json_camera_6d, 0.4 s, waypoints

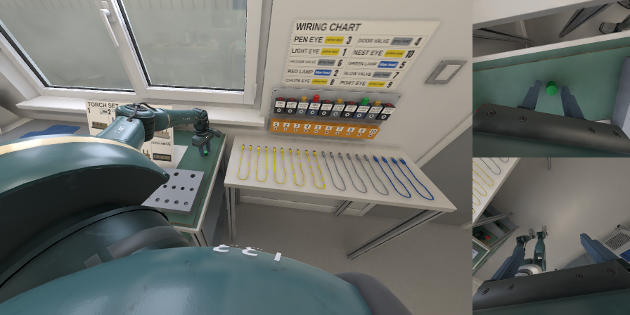R 481 73 56, 0 72 70, 79 43 -44, 110. L -161 -28 828, 0 72 69, -50 60 -63, 40. Base. Head 38 44. Camera 591, 0 -72 -70
{"right": {"position": [0.481, 0.073, 0.056], "rotation": [0.614, -0.549, 0.567, 0.790, 0.426, -0.441], "gripper": 0.110}, "left": {"position": [-0.161, -0.028, 0.828], "rotation": [0.867, 0.345, -0.360, -0.499, 0.599, -0.626], "gripper": 0.040}, "base": [0.000, 0.000, 0.000], "head": [0.659, 0.769]}

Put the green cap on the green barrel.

{"right": {"position": [0.481, 0.073, 0.056], "rotation": [0.614, -0.549, 0.567, 0.790, 0.426, -0.441], "gripper": 0.110}, "left": {"position": [-0.162, -0.028, 0.828], "rotation": [0.867, 0.345, -0.360, -0.498, 0.600, -0.626], "gripper": 0.015}, "base": [0.000, 0.000, 0.000], "head": [0.657, 0.768]}
